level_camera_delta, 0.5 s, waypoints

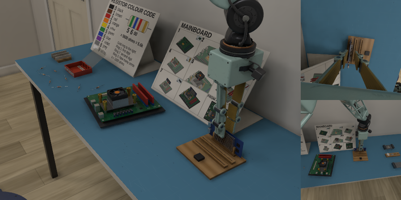R 221 542 756, 0 100 0, -85 0 -52, 28. Camera 632, 0 51 86, 100 0 0

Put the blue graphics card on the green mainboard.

R501517499500500500500
